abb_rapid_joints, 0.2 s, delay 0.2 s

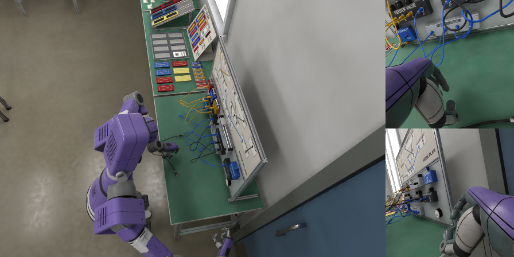R joints 59 46 -80 37 1 76 102, 475 -264 120, -10 86 -50, 80 37 47, 12, tips 18 28 106, 18 66 108, 6 43 74, -10 40 66. L joints 52 72 -98 130 -5 -70 130, 304 259 43, 13 -19 -97, -83 -56 -1, 10, tips 18 -29 106, 17 -65 108, 6 -43 74, -10 -40 66. Torso joints 525. Base. Camera 167 -446 1576, 17 50 -85, 98 -19 8
T_ROB_R: MoveAbsJ [58.7,46.4,-79.6,37.2,1.0,76.3,102.4], vmax, fine, tool0;
T_ROB_R: g_MoveTo 11.8;
T_ROB_R: Set_thumb [17.6,28.0,106.1];
T_ROB_R: Set_index [17.7,66.2,107.8];
T_ROB_R: Set_middle [6.5,43.3,73.8];
T_ROB_R: Set_ring [-10.0,39.9,66.1];
T_ROB_L: MoveAbsJ [51.8,71.7,-98.4,130.5,-4.9,-69.5,129.8], vmax, fine, tool0;
T_ROB_L: g_MoveTo 10.1;
T_ROB_L: Set_thumb [17.6,-29.2,106.3];
T_ROB_L: Set_index [17.4,-65.5,107.7];
T_ROB_L: Set_middle [6.1,-43.0,74.2];
T_ROB_L: Set_ring [-10.0,-40.1,65.8];
Set_torso [525.0];
Set_base [0.0,0.0,0.0];

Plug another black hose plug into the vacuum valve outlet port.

T_ROB_R: MoveAbsJ [58.7,46.4,-79.6,37.3,1.0,76.2,102.4], vmax, fine, tool0;
T_ROB_R: g_MoveTo 12.0;
T_ROB_R: Set_thumb [17.6,27.9,106.1];
T_ROB_R: Set_middle [6.5,43.2,73.2];
T_ROB_R: Set_ring [-10.0,39.8,65.5];
T_ROB_L: MoveAbsJ [50.9,73.3,-94.5,127.6,1.4,-73.7,137.8], vmax, fine, tool0;
T_ROB_L: g_MoveTo 10.9;
T_ROB_L: Set_thumb [17.3,-28.3,105.8];
T_ROB_L: Set_index [17.7,-64.5,107.6];
T_ROB_L: Set_middle [6.0,-43.4,73.8];
T_ROB_L: Set_ring [-10.4,-40.4,65.4];
